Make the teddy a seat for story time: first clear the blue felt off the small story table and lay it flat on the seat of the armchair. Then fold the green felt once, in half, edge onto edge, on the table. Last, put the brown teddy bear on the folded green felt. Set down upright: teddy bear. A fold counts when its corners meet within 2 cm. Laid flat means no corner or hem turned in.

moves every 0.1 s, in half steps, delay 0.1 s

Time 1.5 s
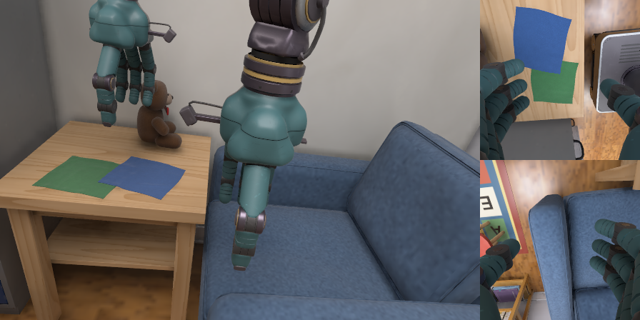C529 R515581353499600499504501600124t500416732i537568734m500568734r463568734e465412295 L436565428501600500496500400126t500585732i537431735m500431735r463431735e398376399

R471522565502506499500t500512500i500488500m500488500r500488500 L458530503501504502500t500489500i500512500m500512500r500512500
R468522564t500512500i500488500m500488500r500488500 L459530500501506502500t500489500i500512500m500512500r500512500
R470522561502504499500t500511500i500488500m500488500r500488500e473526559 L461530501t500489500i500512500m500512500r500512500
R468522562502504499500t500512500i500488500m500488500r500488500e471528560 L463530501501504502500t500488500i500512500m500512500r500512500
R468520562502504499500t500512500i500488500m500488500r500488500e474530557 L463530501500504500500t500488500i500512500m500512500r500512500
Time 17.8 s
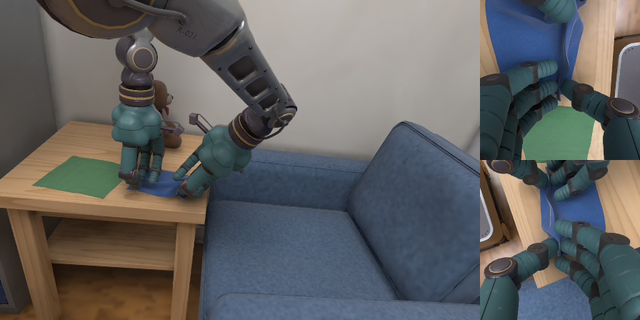C529 R482616424448582524529491595000t500484732i537502733m500512735r463501733e470492322 L446620430500600500492500400002t500514728i537484733m500484732r463484733e443422422

Li500502500
L503498497m500501500r500502500
R500496496 L503486497
R505492496500502500500 L506472498500502500500
R516476491499504498500 L513456501502506499500m500501500
R529458487499508498500 L520448502501510497500t500500501
R537446484499510498500 L529440503503512497500
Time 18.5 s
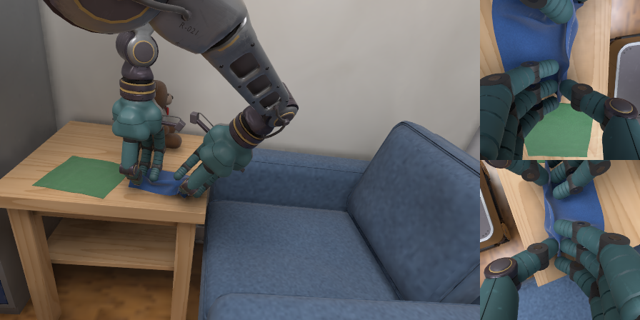C529 R483614423449582524530491595000t500484732i537502733m500512735r463501733e471490321 L447615430501600500490500401001t500514728i537486733m500485733r463486733e442418420

R539442483499510498500 L532438504503514497500i500500501
R539442483499510498500 L532438504503514497500m500501500
R539444485499510498500 L529442503503514497500i500501500
R529456487498508501500 L525452502501512497500i500501500m500502500
R522470491498506501500 L518466501502508499500t500499500
